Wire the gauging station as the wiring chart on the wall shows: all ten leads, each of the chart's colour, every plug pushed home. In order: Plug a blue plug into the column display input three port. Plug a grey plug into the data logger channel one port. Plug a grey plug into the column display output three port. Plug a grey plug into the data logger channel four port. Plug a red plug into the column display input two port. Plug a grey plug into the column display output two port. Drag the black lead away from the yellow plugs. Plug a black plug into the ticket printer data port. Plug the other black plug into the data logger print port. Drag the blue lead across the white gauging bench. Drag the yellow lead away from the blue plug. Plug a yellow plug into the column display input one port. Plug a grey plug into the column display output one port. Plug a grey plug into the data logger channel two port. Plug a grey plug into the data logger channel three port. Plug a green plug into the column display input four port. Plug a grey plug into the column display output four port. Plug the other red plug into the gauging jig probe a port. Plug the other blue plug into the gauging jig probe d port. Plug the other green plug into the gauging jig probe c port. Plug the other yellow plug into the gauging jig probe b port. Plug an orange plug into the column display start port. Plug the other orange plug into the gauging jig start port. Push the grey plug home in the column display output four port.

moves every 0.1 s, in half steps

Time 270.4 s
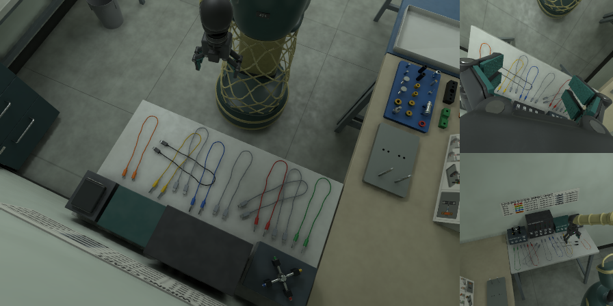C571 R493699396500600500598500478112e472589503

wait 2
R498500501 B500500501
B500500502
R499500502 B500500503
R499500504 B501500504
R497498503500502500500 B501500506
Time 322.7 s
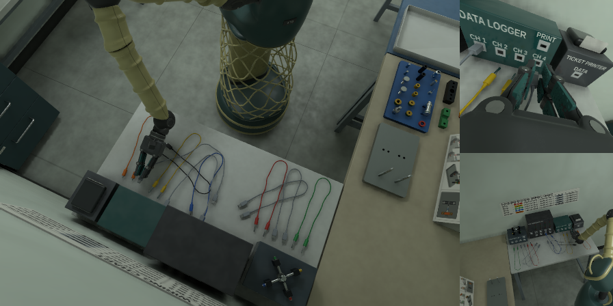C571 R415777326461532414409500541015e409655432

R487500475e500508492
R488498478
R493498483
R496498486
R497498489
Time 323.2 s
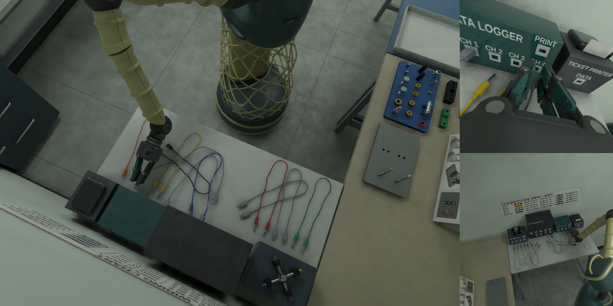C571 R413777321461532414409500541015e409657430

R497500491
R497500495
hold
hold
R499498496
R497498489
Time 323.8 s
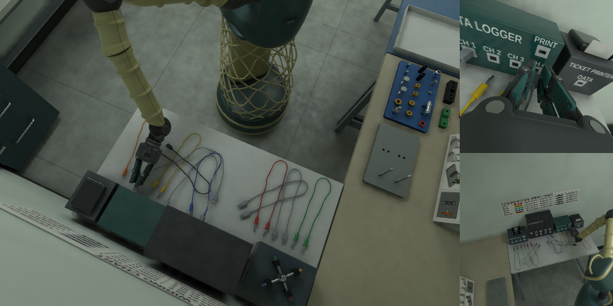C571 R412778320461532414409500541015e409658430

R497498489
R497498491
R498496493
R498496493
hold
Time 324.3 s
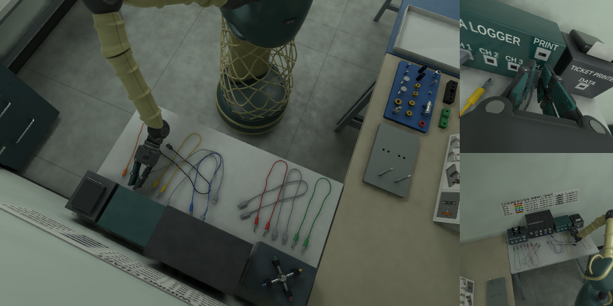C571 R411778317461533414409500541015e409658429

hold
R501496498
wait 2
R499496496
R497496491
R497496489
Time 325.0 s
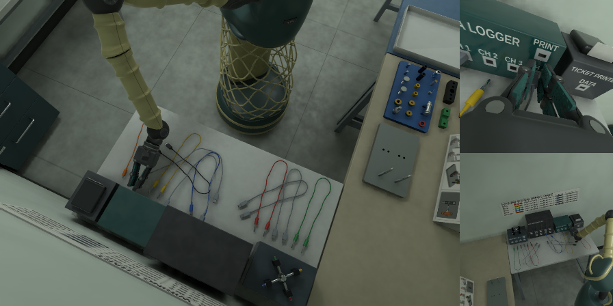C571 R411778316462533414409500541015e409659429

R495496488e502504494
R495496484
R495496484
R495496488
hold
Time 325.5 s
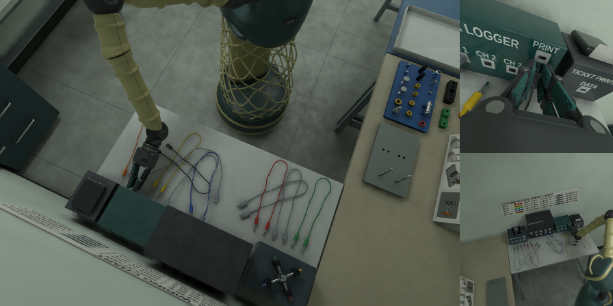C571 R410778315462534414409500541015e410658428

hold
R498496493
R501496498
R502496501
R503496503
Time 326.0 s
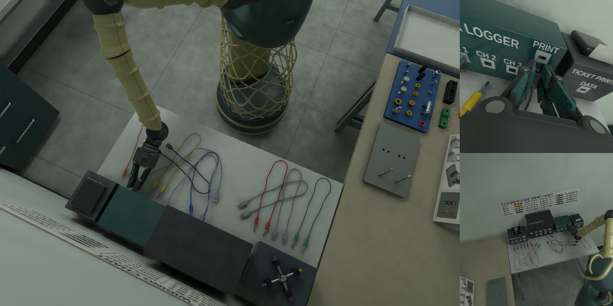C571 R410778315461534414409500541015e409658428

hold
R505496504
hold
hold
R505496504500500500514
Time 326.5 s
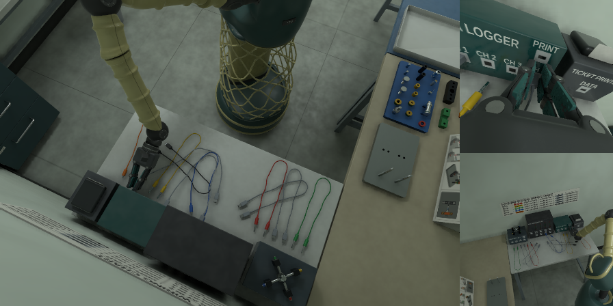C571 R410778315462533414409500541015e409658428

hold
hold
hold
R504494507
R509490517
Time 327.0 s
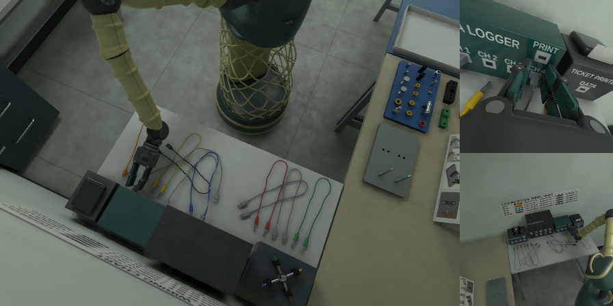C571 R411777316461533414409500541029e410657429

R514482529
R517476539
R513480533e505480512
R508490515
hold
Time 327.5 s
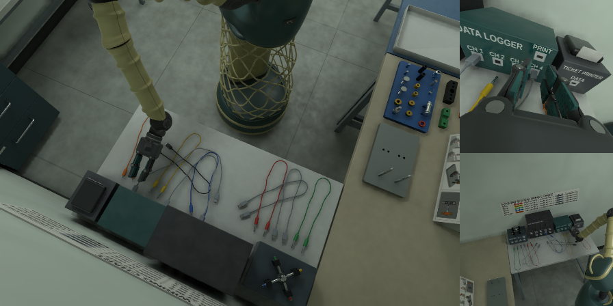C571 R414772324462533414409500541029e411651432

hold
hold
hold
R514478523
R533460543
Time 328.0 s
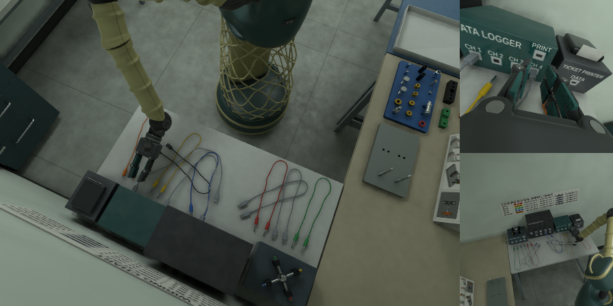C571 R414772325462533414409500541029e411650433

R554456544e521458513
R571466528
R587478510e522490482
R594490500
R594494495500500500500e519510464
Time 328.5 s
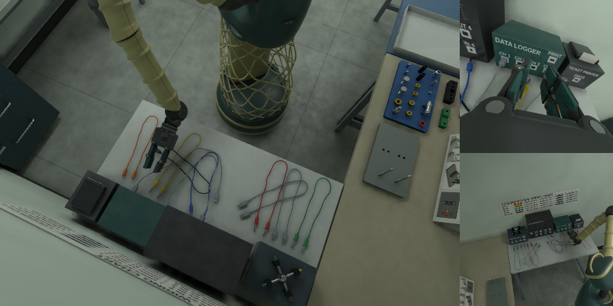C571 R433765331461533414409500541029e418642431

R592496495
R586498491502500499500e527506460
R583502488
R584500480e541504454
R587496474500498500500
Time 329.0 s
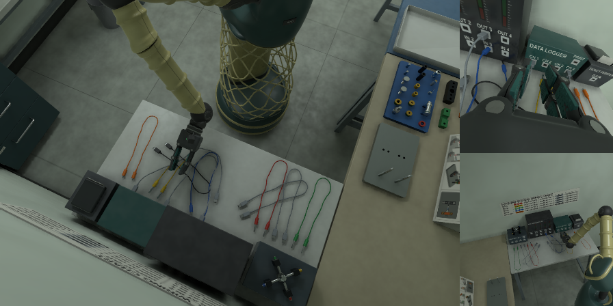C571 R456764328461534414409500541029e427644420

R591494469e554504447
R589496469
R585500467
R583502467e565504451
R584500465
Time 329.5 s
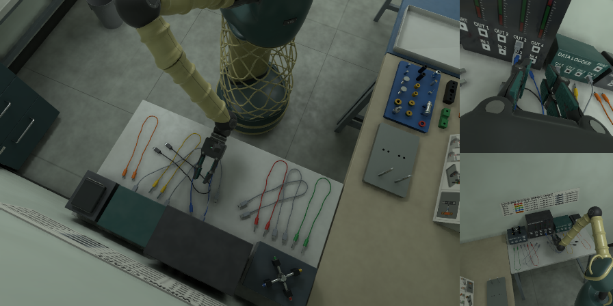C571 R479764320461534414409500541029e443646406

R588496466
R587496468e569502458
R585498467
R583500467
R582500464e568506469
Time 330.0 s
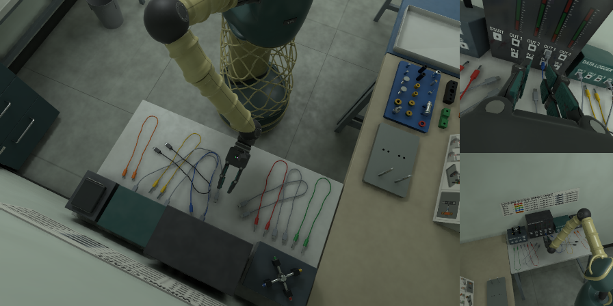C571 R502764310461534414409500541029e462647395

R576500463500494500500
R571502459500490500500
R563502457501490498500
R557504457501488498500e539510483
R553504458500488500500
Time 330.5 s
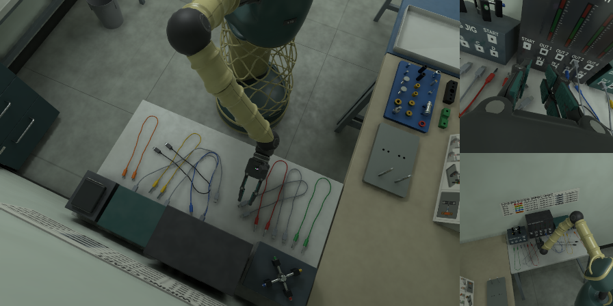C571 R521765299468535412406500535029e476650388

R550504461500488500500
R545506463498490499500
R535510469498490499500
R525516474500492500500
R517522480
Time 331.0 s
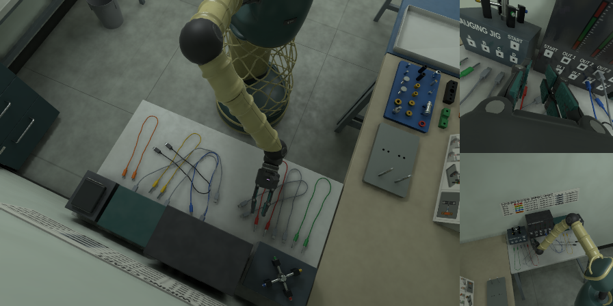C571 R532767290475534409404500527029e483654384

R509526484
R504528489500498500500
R499526491
R496524493e509516492
R498522493
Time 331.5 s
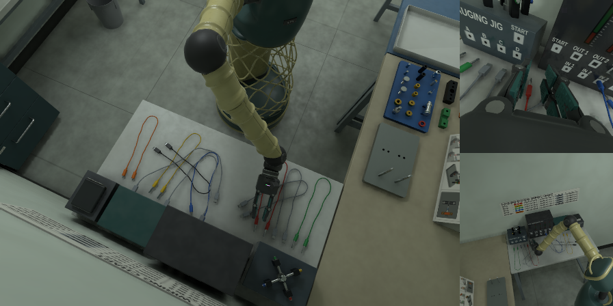C571 R533775286476534409403500526029e486660381

R499522496
hold
R500502500
hold
hold
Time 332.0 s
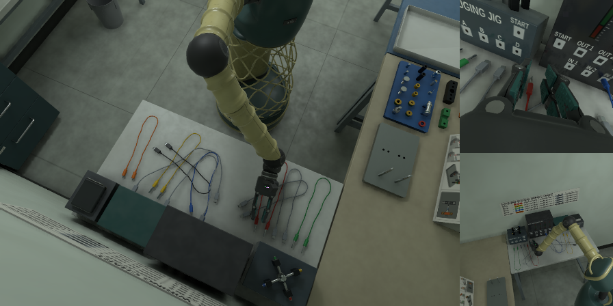C571 R532778286476534409403500526029e487662380

R500510500
R501522498
R501528498
R502528501
R500522500
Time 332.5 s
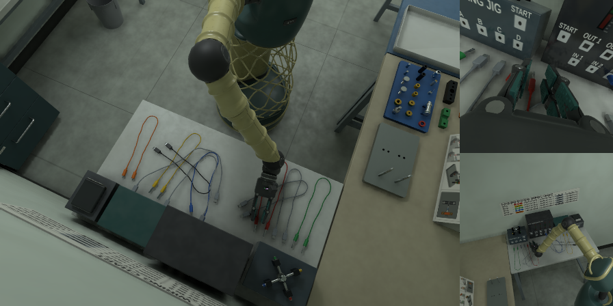C571 R533783285476534409403500526029e488666378

R500516500
R501514498
R502510499
R502504501
hold
